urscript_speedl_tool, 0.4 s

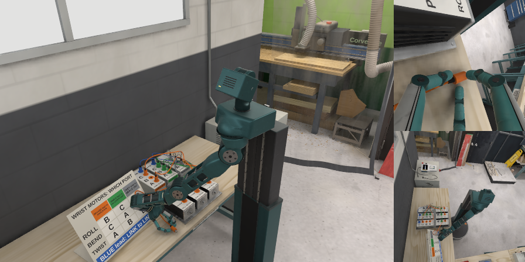R -166 1227 1178, 70 67 -27, -4 -33 -94, 31, tips 0 -24 153, 20 12 153, -21 12 153. Base. Camera 1252, -1 48 88, 100 2 0

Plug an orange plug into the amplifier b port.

speedl(in_tool([0.005, -0.002, 0.004, -0.04, -0.02, 0.05]), a=5)
rq_move(189)
set_thumb([0.000, -0.009, -0.001])
set_index([0.008, 0.005, 0.000])
set_middle([-0.007, 0.006, 0.000])
set_base([0.000, 0.000, 0.000])
